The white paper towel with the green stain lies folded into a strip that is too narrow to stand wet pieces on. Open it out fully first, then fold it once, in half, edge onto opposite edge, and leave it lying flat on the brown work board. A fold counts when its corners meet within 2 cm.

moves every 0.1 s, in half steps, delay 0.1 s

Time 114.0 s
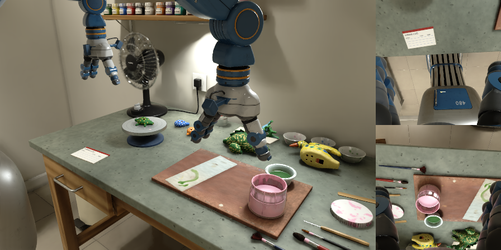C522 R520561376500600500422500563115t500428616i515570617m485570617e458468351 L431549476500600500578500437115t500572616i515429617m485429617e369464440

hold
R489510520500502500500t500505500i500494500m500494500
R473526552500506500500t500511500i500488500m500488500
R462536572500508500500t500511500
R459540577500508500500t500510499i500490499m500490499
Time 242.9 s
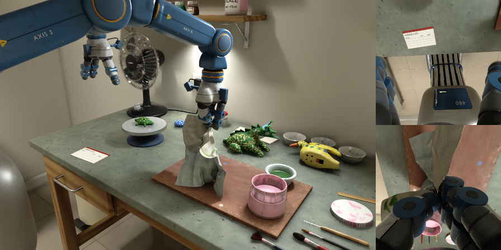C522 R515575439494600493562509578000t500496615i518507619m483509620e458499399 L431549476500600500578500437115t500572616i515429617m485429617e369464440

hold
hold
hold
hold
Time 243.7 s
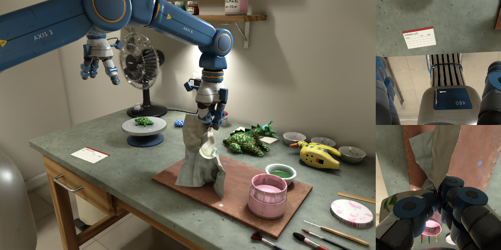C522 R515575439494600493562509578000t500496615i518507619m483509620e458499399 L431549476500600500578500437115t500572616i515429617m485429617e369464440

hold
hold
hold
hold
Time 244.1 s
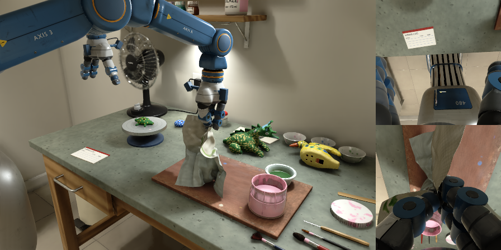C522 R515575439494600493562509578000t500496615i518507619m483509620e458499399 L431549476500600500578500437115t500572616i515429617m485429617e369464440

hold
hold
hold
hold
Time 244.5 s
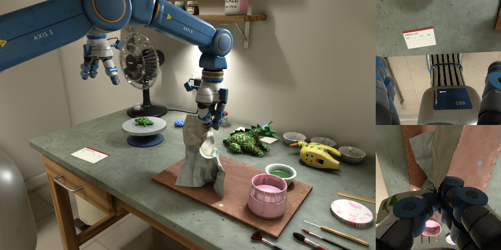C522 R515575439494600493562509578000t500496615i518507619m482509620e458499399 L431549476500600500578500437115t500572616i515429617m485429617e369464440

hold
L511506496502512489500t500495500i500506500m500506500
L523512492507524480500t500489500i500511500m500511500
L525514489508528478500t500488500i500512500m500512500
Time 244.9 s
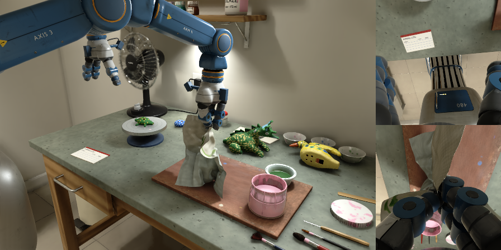C522 R515575439494600493562509578000t500496615i518507619m482509620e458499399 L432550476505600501574497432115t500570616i515432618m485432618e369464440

L524514487508528476500t500489499i500510499m500510499
L526514489508528476500t500490499i500510499m500510499
L527514491508528476500t500498500i500501500m500501500
L526514489508528476500t500490501i500508501m500508501
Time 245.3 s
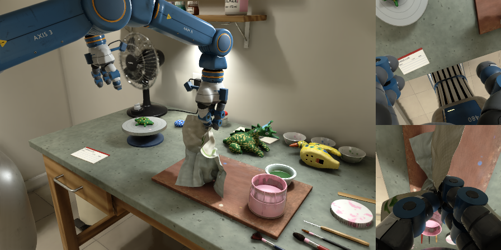C522 R515575439494600493562509578000t500496615i518507619m482509620e458499399 L438554473523597504556490418088t500556616i515445617m485445617e366462441

L525514489506528477500t500496500i500504500m500504500
L525514489506530477500t500492500i500507500m500507500
L527516491508528476500t500500499i500500499m500500499
L526516489508528476500i500500499m500500499
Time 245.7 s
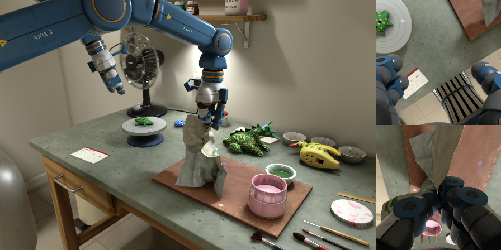C522 R515575439494600493562509578000t500496615i518507619m482509620e458499399 L444557471540592502535487407078t500550616i515450618m485450618e362464446

L525514489506528477500i500499500m500499500
L525514491506528477500t500501500
L527516491508528476500
L526516489508528476500
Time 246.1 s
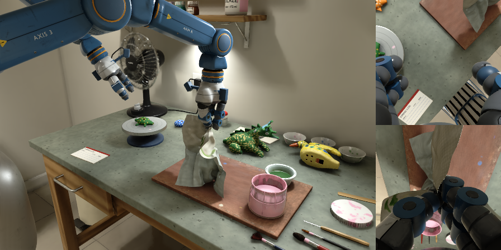C522 R515575439494600493562509578000t500496615i518507619m482509620e458499399 L450560469556583497512488401080t500552616i515449617m485449617e359469454

L525516489506528477500
L525516491506528477500
L527516491506528477500
L526516489508528476500
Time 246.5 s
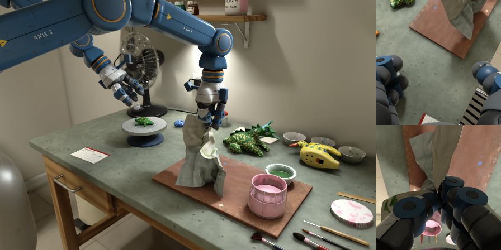C522 R515575439494600493562509578000t500496615i518507619m482509620e458499399 L456564467567573488489494401080t500552616i515449617m485449617e356480466

L526514489508528476500
L526514489506530477500
L525516491506530477500
L525516493506528477500
